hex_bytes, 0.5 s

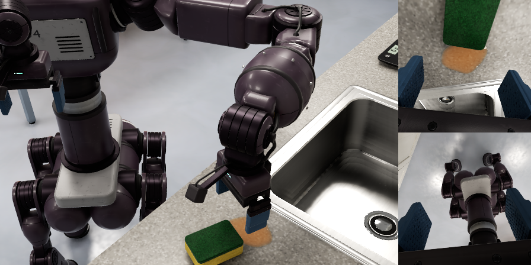R -331 523 736, 0 100 0, -100 0 -7, 94. L 67 626 561, 0 100 0, -46 0 89, 94. Camera 1633, -1 63 77, 100 1 0

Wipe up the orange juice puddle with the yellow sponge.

8007FF8008008008000009B5804910800800800000
